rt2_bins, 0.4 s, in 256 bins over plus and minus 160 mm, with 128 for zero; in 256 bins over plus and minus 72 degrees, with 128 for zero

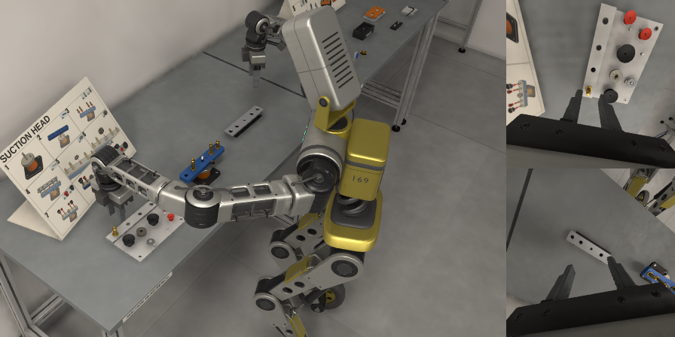R 340 -299 1052, 0 0 -100, -43 90 0, 60. L 577 314 940, 0 -1 -100, -93 35 0, 30. Base. Camera 3 1228 2118, 15 -71 -69, -97 -25 5

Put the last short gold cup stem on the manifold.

0 128 128 128 128 128 128 116 134 138 122 128 128 128 186 128 128 128
